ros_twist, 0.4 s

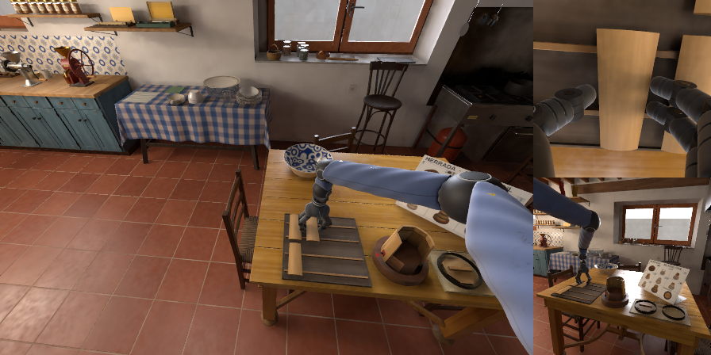R 822 41 834, -1 1 -100, -27 96 1, 58, tips 0 -41 176, 15 40 178, -15 40 178. Base. Camera 138 26 1737, 70 26 -66, 35 -94 0

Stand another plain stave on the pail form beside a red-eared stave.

twist: {linear: {x: 0.000, y: -0.001, z: -0.011}, angular: {x: 0.00, y: 0.00, z: 0.00}}
gripper: {position: 0.057}
thumb: {thumb_x: 0.000, thumb_y: 0.003, thumb_z: 0.000}
index: {index_x: 0.000, index_y: -0.005, index_z: 0.000}
middle: {middle_x: 0.000, middle_y: -0.004, middle_z: 0.000}
cmd_vel: {linear: {x: 0.000, y: 0.000}, angular: {z: 0.000}}
